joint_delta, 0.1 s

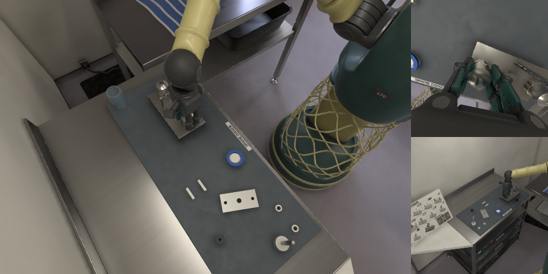R joints 146 48 24 98 -57 -71 -147, 732 -449 84, 0 0 -100, -17 -99 0, 38. Torso joints 524. Camera 995 -165 755, -34 -26 -90, -64 76 2

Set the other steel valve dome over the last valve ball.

R513476465500527524675490
